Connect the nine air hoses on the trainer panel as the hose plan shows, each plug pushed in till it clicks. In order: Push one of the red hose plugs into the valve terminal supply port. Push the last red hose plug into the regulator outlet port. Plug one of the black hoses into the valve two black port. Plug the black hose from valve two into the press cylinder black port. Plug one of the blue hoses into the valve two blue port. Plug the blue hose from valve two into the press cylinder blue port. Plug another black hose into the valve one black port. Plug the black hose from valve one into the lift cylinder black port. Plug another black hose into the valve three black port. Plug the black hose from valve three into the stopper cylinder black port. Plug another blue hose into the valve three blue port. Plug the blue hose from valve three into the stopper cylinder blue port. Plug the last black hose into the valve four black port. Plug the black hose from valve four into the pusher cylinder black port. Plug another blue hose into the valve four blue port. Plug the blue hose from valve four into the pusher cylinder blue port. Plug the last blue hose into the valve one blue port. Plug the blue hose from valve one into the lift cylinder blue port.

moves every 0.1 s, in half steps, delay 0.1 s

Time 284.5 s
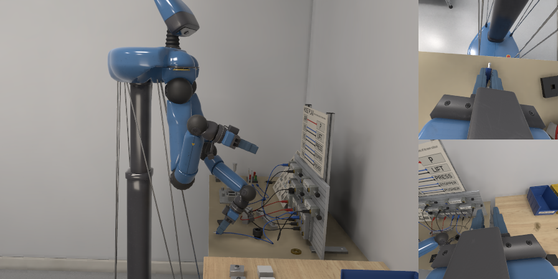C510 R545571623592537512513500401023e476612664 L517684712446584506510500599013e498605764

L513420476501474502500
L519444466501468502500
L521458461501464502500
L523464460500462500500
L524466462500462500500
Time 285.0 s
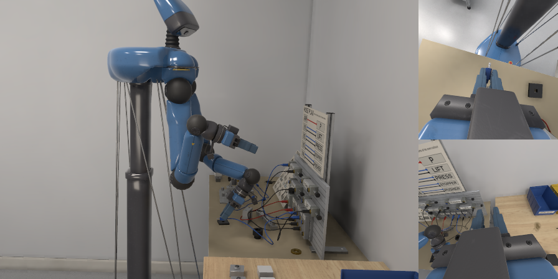C510 R545571624592537512513500401023e476612664 L521668705446584493486499599013e498605766

L523466464498462501500
L522466472498464501500
L521466479500464500500
L520464490500462500500
L519464502499462503500
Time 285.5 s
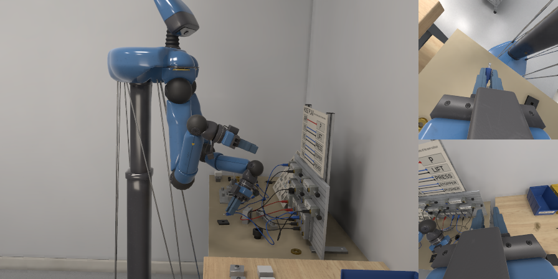C510 R545571624592537512513500401023e476612664 L528658696452584474452500588013e498606767

L517464512497464504500
L515464517496464502500
L514462520498464501500
L517462521499464503500
L517464521497464504500
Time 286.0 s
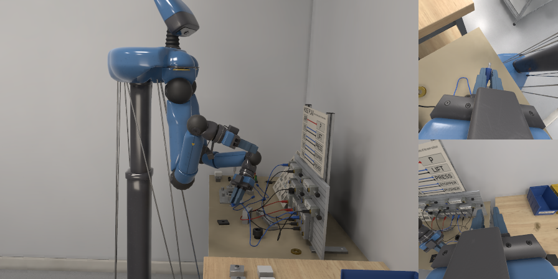C510 R545571624592537512513500401023e476612664 L533647700465583456422500562013e492610777

L517464521496464502500
L518462518498464501500
L519462520498462501500
L517464521498462501500
L517464521498464501500
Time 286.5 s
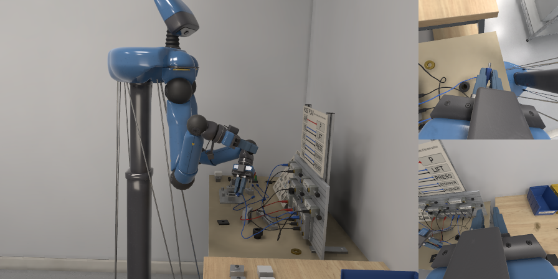C510 R545571623592537512513500401023e476612664 L538637706482581444405500531013e486613784

L519464522498464501500
L519464522497464499500
L520464523497464499500
L521466525497464499500
L522472531497464499500
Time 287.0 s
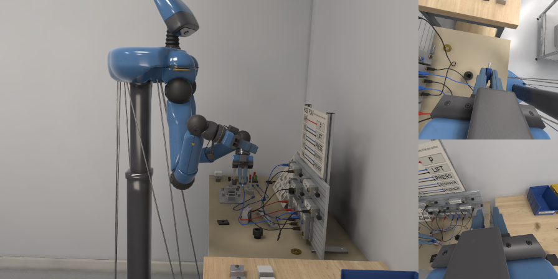C510 R545571624592537512513500401023e476612664 L543627712502579439400500496013e481614788

L526480539498462496500
L530490548500462496500
L534496555502464495500
L535500558504464494500
L533502559504464494500
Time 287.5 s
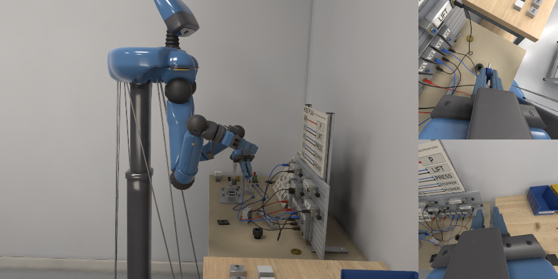C510 R545571624592537512513500401023e476612664 L550623723524579443406503465013e475615792

L533500559504464494500
L534500561505464493500
L534502561505462493500
L533502562504462494500
L531500563505464496500
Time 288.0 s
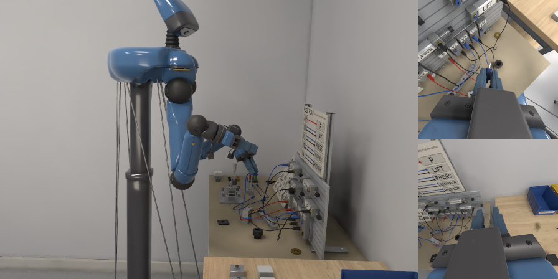C510 R545571624592537512513500401023e476612664 L561623742548578460427510432013e468615796

L531500563506464495500
L533502562506464495500
L531502563507464496500
L531500563507462496500
L529500564507462496500
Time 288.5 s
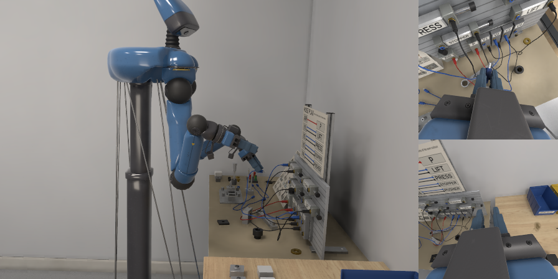C510 R545571624592537512513500401023e476612664 L568624758560578481452516414014e467615796

L529500564508464498500
L529502564508464498500
L533502564506464499500
L543504561507464501500
L567510545507470505500
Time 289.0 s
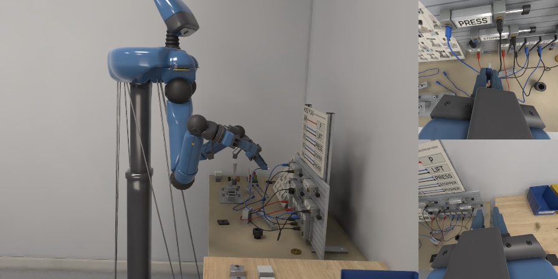C510 R544571624592537512513500401023e476612664 L578624778563577511488523403014e475615793

L585518528505480511500
L576516514503490510500
L555512504500496509500
L529506499
hold
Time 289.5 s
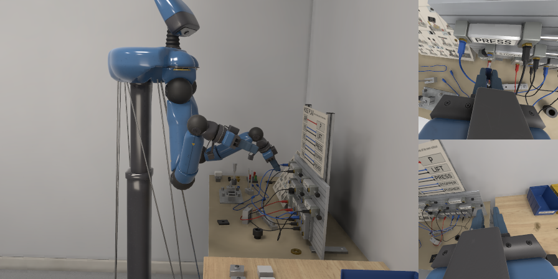C510 R545572623592538512513500401023e476612664 L597628783554581521500525403014e493612789

hold
hold
hold
hold
hold
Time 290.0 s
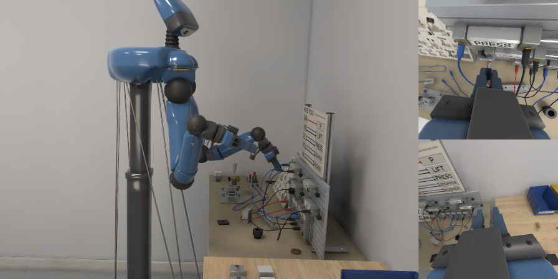C510 R544571624592537512513500401023e476612664 L596628783555581521499525403014e493612789

hold
L503518505
L507540510
L511556513
L514562515502500499500
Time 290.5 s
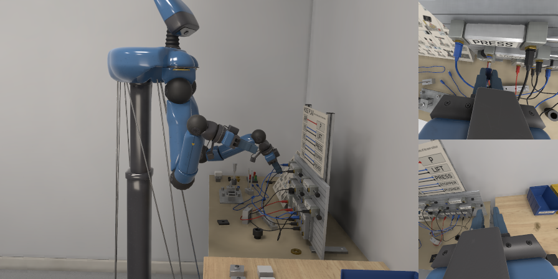C510 R545571623592537512513500401023e476612664 L597633784554581521499525403014e492612790

L520554513
L524540508
L522520505
L519506502
L515498499
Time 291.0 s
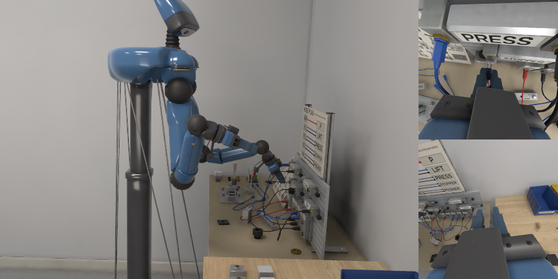C510 R545571624592537512513500401023e476612664 L603645787555581522499526403014e493611790

L515496499
hold
L515496499500500496500
hold
hold
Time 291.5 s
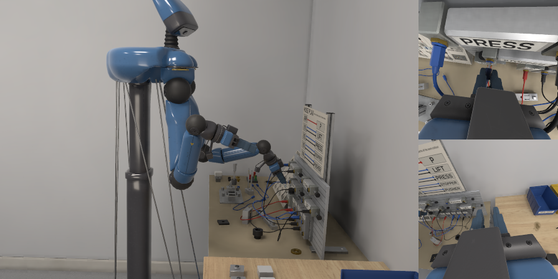C510 R544571624592537512513500401023e476612664 L604645787553582522500526403014e496611790

hold
L509498500
L503498501
L496498500
L491498500
